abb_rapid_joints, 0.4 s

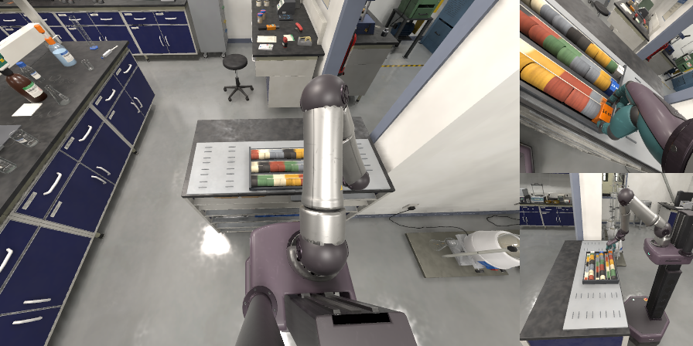R joints 1 54 -45 127 -58 -57 42, 400 -185 55, 0 0 -100, 100 1 0, 17, tips 14 25 124, 15 69 125, 6 45 62, -10 43 56, -22 42 51. Torso joints 818. Base. Camera 10 150 798, 51 -2 -86, -4 -100 0
MoveAbsJ [1.2,54.4,-44.7,126.9,-58.5,-57.1,41.9], vmax, fine, tool0;
g_MoveTo 16.8;
Set_thumb [14.2,25.2,123.9];
Set_index [14.6,68.7,124.9];
Set_middle [6.5,45.2,62.4];
Set_ring [-10.0,43.4,55.7];
Set_little [-21.9,41.6,50.6];
Set_torso [817.9];
Set_base [0.0,0.0,0.0];

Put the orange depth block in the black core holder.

MoveAbsJ [1.6,55.7,-43.9,126.5,-57.3,-57.5,41.0], vmax, fine, tool0;
g_MoveTo 1.8;
Set_thumb [16.9,54.1,113.9];
Set_index [19.3,40.1,114.6];
Set_middle [6.5,44.4,63.0];
Set_ring [-10.4,42.8,55.9];
Set_little [-21.1,40.8,51.4];
